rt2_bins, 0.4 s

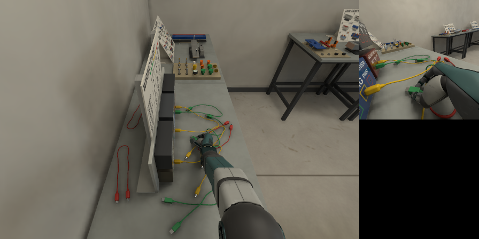R 5 783 13, -54 52 -66, 69 73 0, 2, tips 15 35 122, 17 59 123, 7 45 63. Base. Head 92 46. Camera -62 254 701, -2 70 -72, 100 3 0

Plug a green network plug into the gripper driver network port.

0 126 125 143 128 128 128 255 128 128 128 128 128 128 128 128 128 128 128 128 128 128
